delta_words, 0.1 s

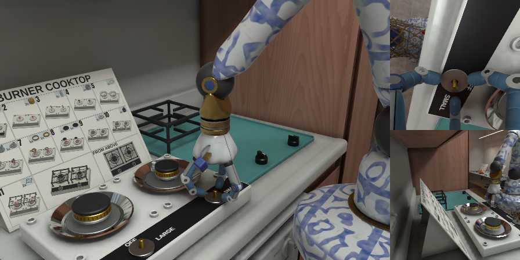R 37 414 679, 1 100 0, -64 0 77, 43, tips 0 -31 133, 25 15 133, -25 15 133. Base. Camera 472, -1 36 93, 100 2 0

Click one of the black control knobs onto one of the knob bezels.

R up 15 tipaway 0 open 10t500497501i506503503m495503503 B500500500
